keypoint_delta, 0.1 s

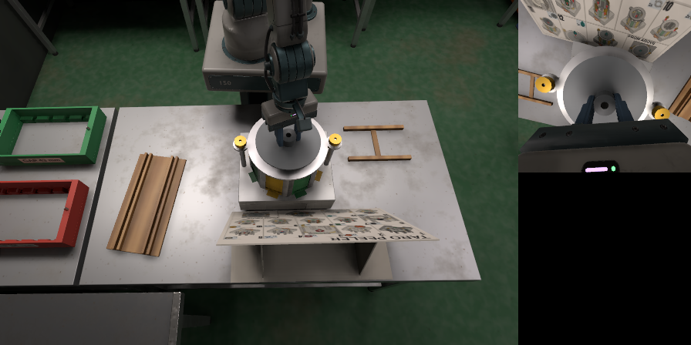R 54 634 393, 4 99 -11, -94 0 -35, 35. Base. Camera 848, -2 90 43, 100 3 0

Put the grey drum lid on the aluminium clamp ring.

R499504500491499497509499504 B500500500
